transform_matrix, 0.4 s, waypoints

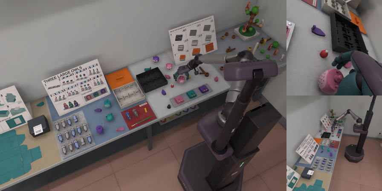R 602 -9 40, 0 0 -100, 43 90 0, 73, tips 15 3 125, 24 90 126, 7 91 125, -10 40 66, -21 39 60. Base. Camera -404 719 1526, 54 -21 -81, -42 -91 -5
matrix: -0.902 0.432 0.005 0.602 0.432 0.902 0.000 -0.009 -0.004 0.002 -1.000 0.040; gripper: 0.073; thumb: 0.015 0.003 0.125; index: 0.024 0.090 0.126; middle: 0.007 0.091 0.125; ring: -0.010 0.040 0.066; little: -0.021 0.039 0.060
base: 0.000 0.000 0.000

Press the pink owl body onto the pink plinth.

matrix: -0.902 0.432 0.006 0.603 0.432 0.902 -0.001 -0.009 -0.005 0.002 -1.000 0.038; gripper: 0.065; thumb: 0.015 0.007 0.125; index: 0.024 0.086 0.126; middle: 0.007 0.086 0.125
